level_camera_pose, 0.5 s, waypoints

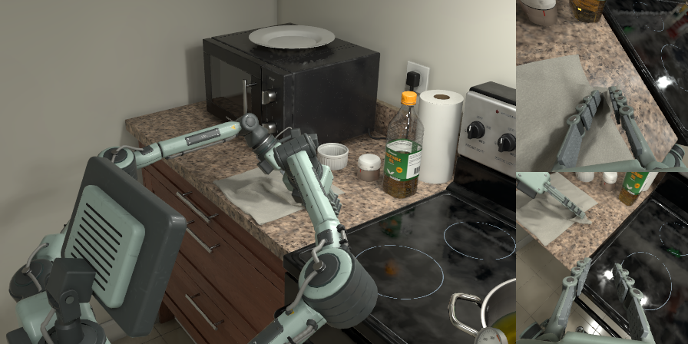R 126 672 1128, 28 79 55, 89 0 -45, 44. L 121 784 1373, 66 73 -20, 24 -45 -86, 28. Camera 804, -1 46 89, 100 2 0
R531668532528579555589500455044 L530696593566573480524455414028

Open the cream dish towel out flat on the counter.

R534673543 L529690596566573480524455414049
